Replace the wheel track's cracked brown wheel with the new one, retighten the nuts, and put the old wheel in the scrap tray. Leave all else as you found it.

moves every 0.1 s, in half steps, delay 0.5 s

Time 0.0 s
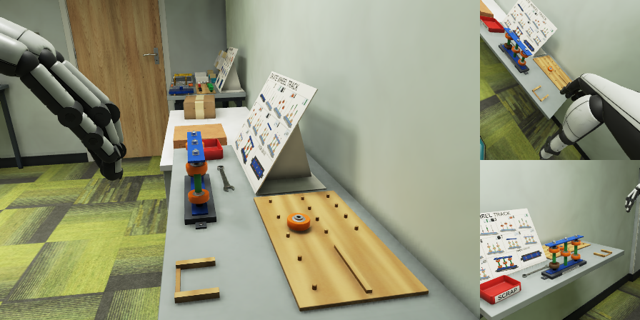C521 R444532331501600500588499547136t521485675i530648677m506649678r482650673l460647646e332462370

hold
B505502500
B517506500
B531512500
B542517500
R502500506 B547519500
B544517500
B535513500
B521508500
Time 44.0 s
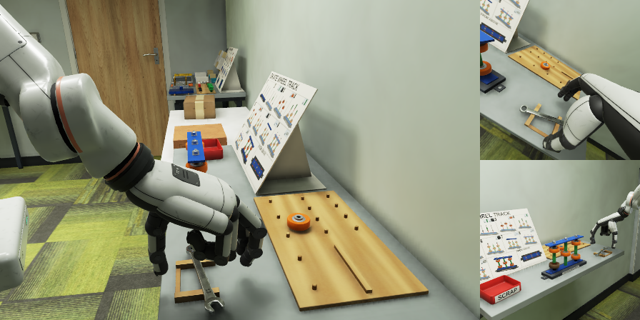C521 R485582362501599514599497516107t521502677i533631678m509632678r486557594l470555585e376466380

R498498504497524500500t500509500i500488500m500488500
R500496503497522500500t500509500i500488500m500488500
R498498501498520501500t500509500i500488500m500488500
R498500501498518501500t500510500i500494500m500489500
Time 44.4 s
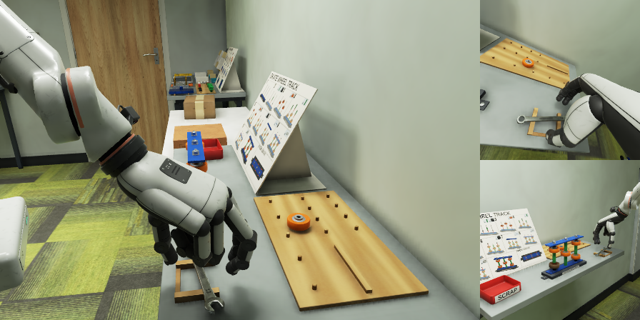C521 R484582362504599512599498484076t521517677i533615678m509616678r486557594l470555585e368464386

R500500503497518500500t500510500i500494500m500495500
R498498501497520500500t500501500i500498500m500499500
R497496502498522501500t500499500m500499500
R498498501498524501500t500504500i500499500
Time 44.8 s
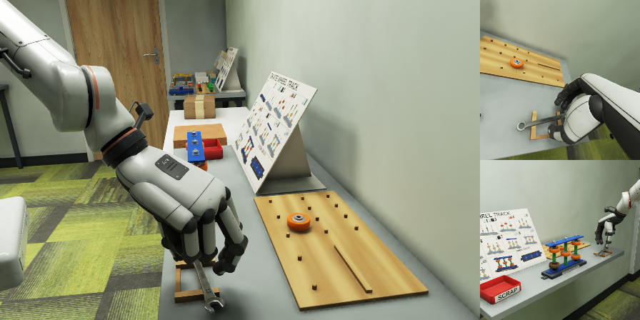C521 R484582363506599510594498467049t521529677i533599678m509600678r486557594l470555585e365463388

R498498501498524501500t501510498i500495499m500496499r499500498l500501499
R498498501496526501500t500502500i500499500m500499500r500500499
R500498503496534501500t500502500i500499500m500499500r500500501l500500501
R500498503497544502500t500508498i500496499m500496499r500500498l500500498
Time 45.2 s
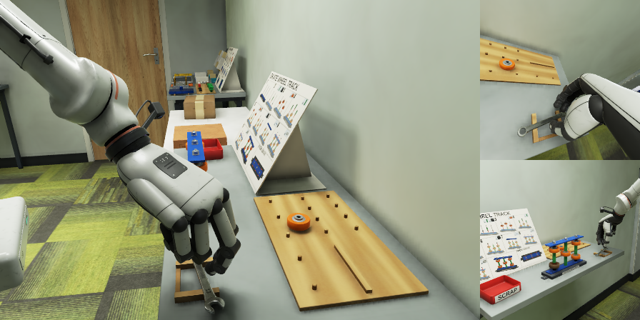C521 R484582363507599508588498453034t521537677i533592678m509593678r486557594l470555585e364463389

R498496504496550501500t500501500i500501500m500501500r500500501l500500501
R498496504496554501500
R499496506497554502500
R499500506498554504500
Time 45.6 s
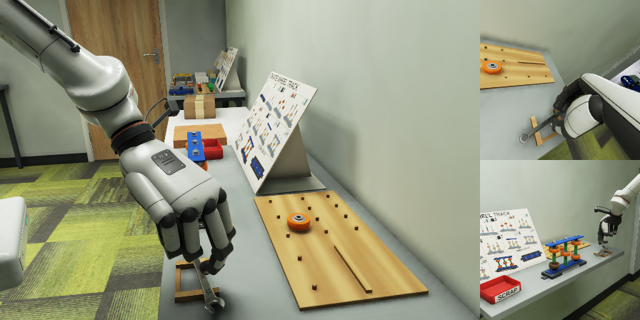C521 R484582363508600505577497436026t522542676i533590678m509590678r486557593l470556584e364463390

R498500504498554504500
R497500505501556504500t500499500
R498500507502554506500
R499500506502554506500
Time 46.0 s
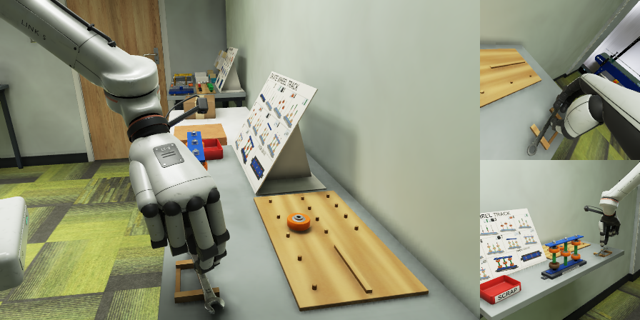C521 R484580364509600500542496409026t522543676i533591678m509591678r486557594l469556585e372464392

R498500504501554504500
R498500504501554504500
R497500505502554506500
R498500504504554505500
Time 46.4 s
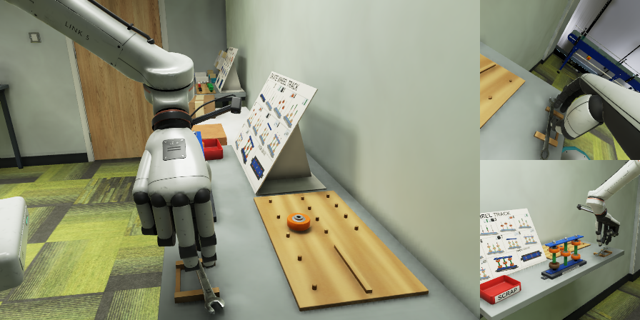C521 R484580365507600497507497400027t521543676i533591678m509591678r486557594l469556585e380466393

R498500504504554505500
R498500504504554505500
R497500505502554503500
R498500504502554503500
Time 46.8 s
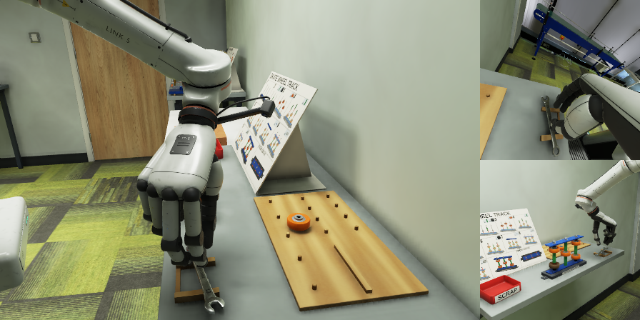C521 R484580365504600495466497406027t521542676i533591678m509591678r486557594l469556585e393472395

R498502504504550505500
R497506502504544505500
R497516502504532502500
R497530502503520500500
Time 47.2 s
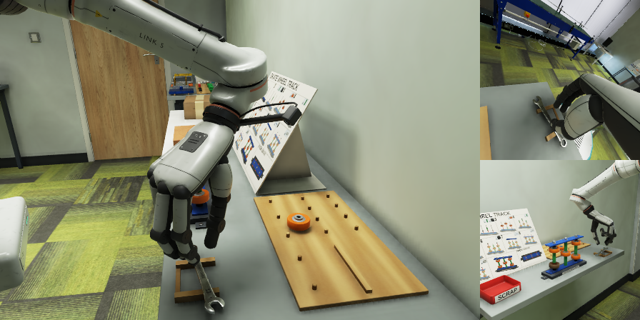C521 R483579366500600496431497427027t521542676i533591678m509591678r486557594l469556585e405479394

R496528501503510500500
hold
R498500501
R498498501
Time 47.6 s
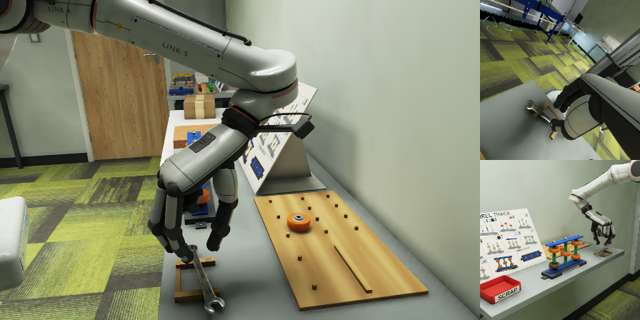C521 R483580366496600497410495456027t521542676i533591678m509591678r486557594l469556585e414486391

hold
hold
hold
R498512501500504500500
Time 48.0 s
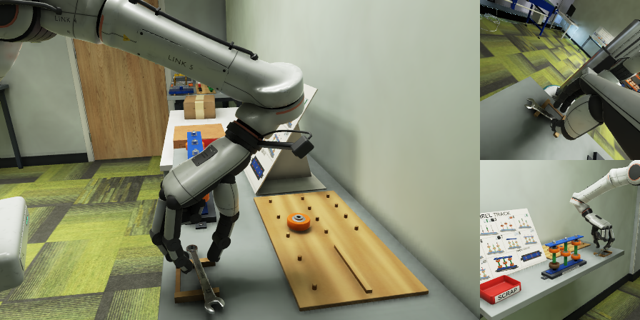C521 R483585367496600498407495462027t521542676i533591678m509591678r486557594l469556585e417489389

R500526500500508500500
R500528500
R497520500
R496516501
R497514500
hold
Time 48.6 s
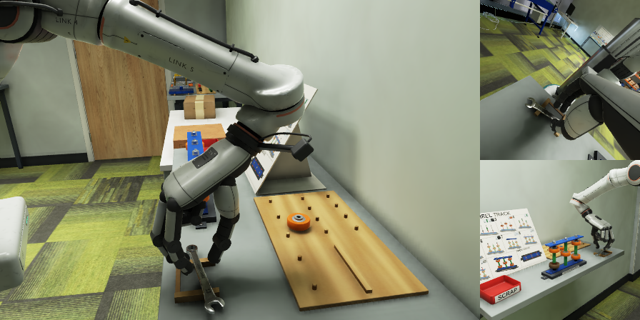C521 R483587367496600499407495464027t521542676i533591678m509591678r486557594l469556585e417490389

R497502500
hold
hold
R497500500t500504500i500495500m500496500
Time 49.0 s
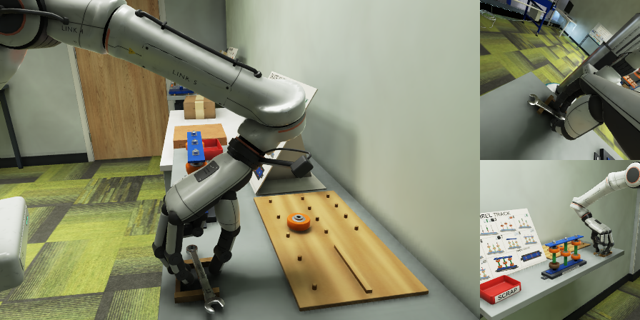C521 R483592367495600499406495466027t521542676i533591678m509591678r486557594l469556585e419492389

hold
Ri500495500m500496500
Rt500504500i500495500m500496500
Ri500495500m500496500
Rt500504500i500495500m500495500
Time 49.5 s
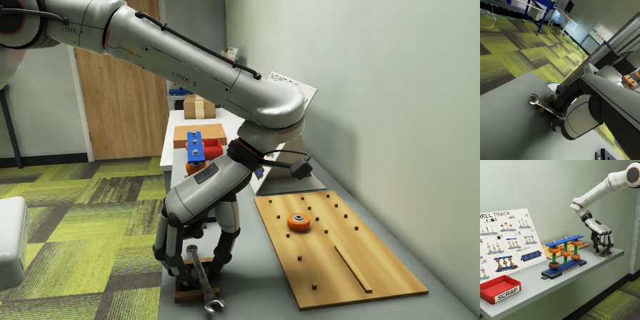C521 R483592367496600499406496465027t521543676i533591678m509591678r486557594l469556585e419492389

Rt500504500i500494500m500495500
Rt500504500i500499500m500495500
R498500501t500499500m500495500
Rt501508497i499494498m500497498r500500498l501500499
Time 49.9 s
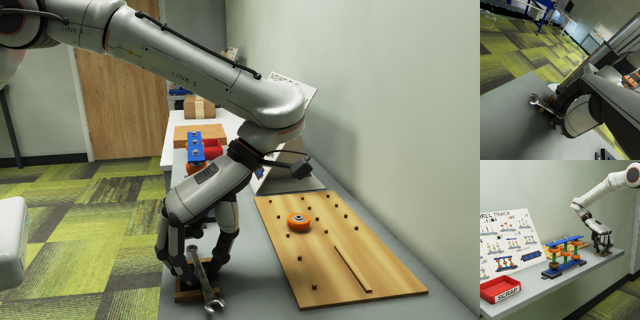C521 R483592367496600499406496465018t521546676i533584678m509586678r486557594l469556585e419492389

Rt501517495i498490497m500494496r500500496l501500496
Rt502524492i498487496m499492495r500500496
Rr500500496l501501496
Rm499490496r500500496l501501496
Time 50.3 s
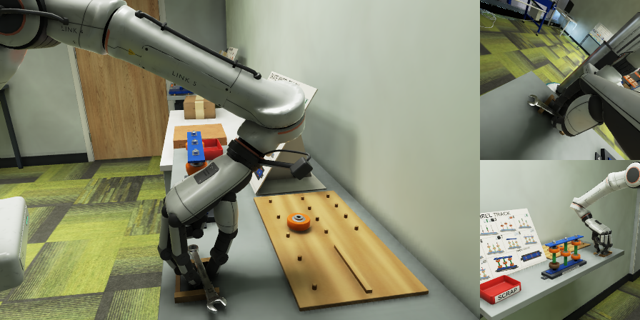C521 R483592367496600499406496466011t521548677i534580679m509580678r486557594l469556585e419492389

Rr500500496
Rr500501496l500501497
Rr500501496l500501497
hold
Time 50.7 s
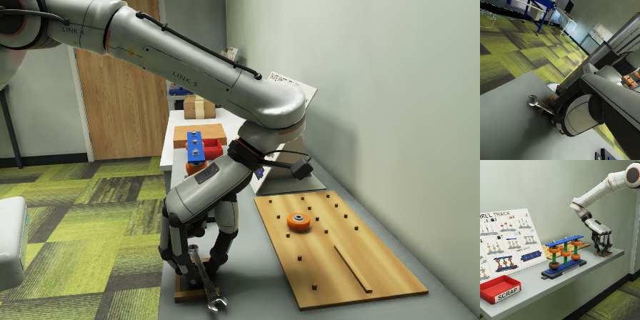C521 R483592367496600499406496466008t521550676i534579678m509579677r486557590l470556582e419492389

Rr499501497l500501497
hold
Rr499502498l500501498
hold
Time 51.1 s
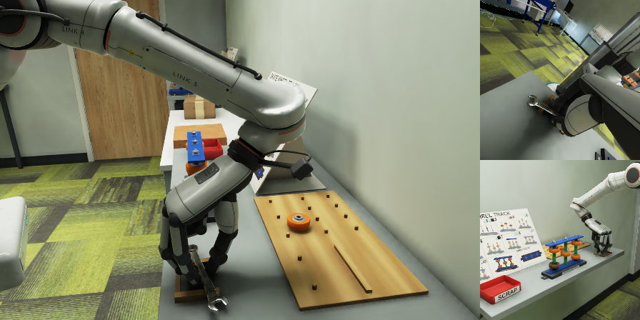C521 R483592367496600499406495466008t521550676i534579679m508579678r486557586l470557577e419492389

hold
R497478500i497488495r500502498l500500499
R497454500
R499432498
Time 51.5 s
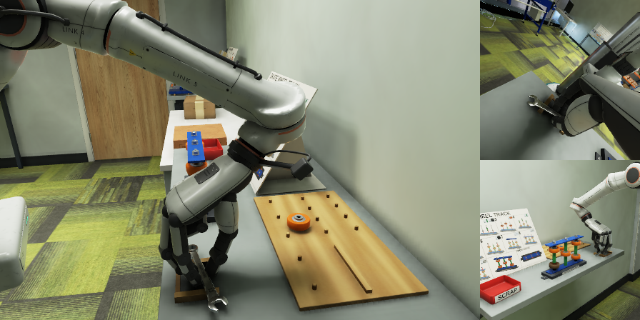C521 R483592367496600499406495466008t521550676i534579679m508579678r486559581l469559573e419492389

R498420501
R496406508
R490394520498498501500
R477406546498494501500
R464426571498492501500
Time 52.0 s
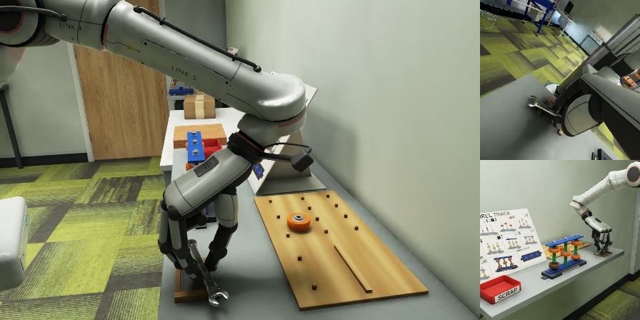C521 R483588367496600499406496465008t521550676i534578678m508579678r486561579l469559572e418491389

R455454591498488501500
R449476603498486501500
R444488610500484503500
R444490607500482503500
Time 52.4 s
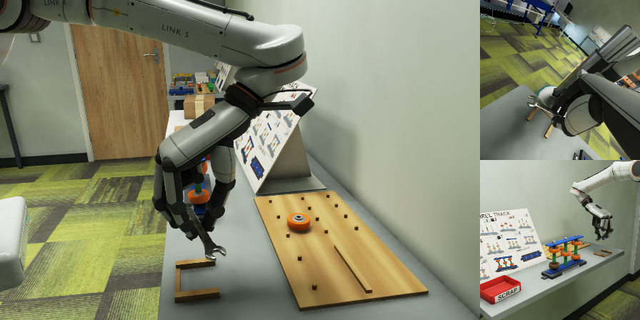C521 R482568369496600499407496465008t521550676i534578678m508579678r486561579l469559572e413485390

R445490609501478502500
R446490606501474502500
R446490606501468502500
R444490607501462502500
